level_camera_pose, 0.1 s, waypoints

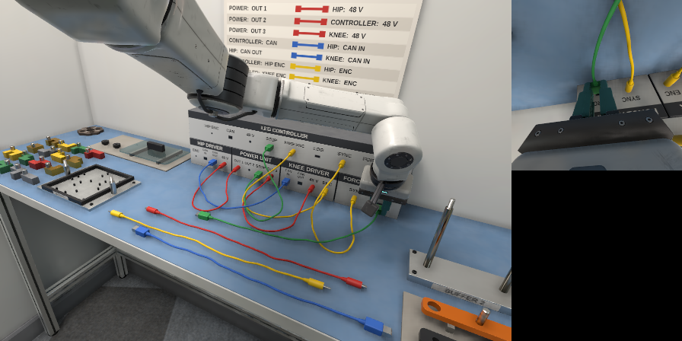R 310 365 580, 24 86 45, -89 1 45, 16. Base. Camera 407, 2 44 90, 100 -4 0
R577591395524586545411501545016 B500500500

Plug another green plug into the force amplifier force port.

R578591396524586545412501547000
